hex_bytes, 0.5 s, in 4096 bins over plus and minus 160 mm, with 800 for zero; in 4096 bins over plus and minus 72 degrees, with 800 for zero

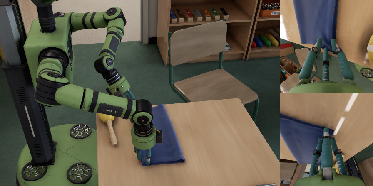R 17 849 744, 5 100 8, -57 9 -82, 30. L -28 849 1018, 53 81 -26, -75 30 -59, 30. Camera 874, 0 60 80, 100 0 0

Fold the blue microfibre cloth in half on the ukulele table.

7BA78D5FD7F38037F2B4A91473D66F7F47E97E0B53
